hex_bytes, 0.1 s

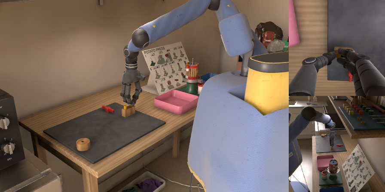R -65 562 1334, 0 100 0, -67 0 -74, 1, tips 0 -13 176, 15 10 178, -15 11 178. Base. Camera 645, 0 37 93, 100 0 0

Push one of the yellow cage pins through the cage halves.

8017FD7F6800800800FFF800800800800800800800800800800800800
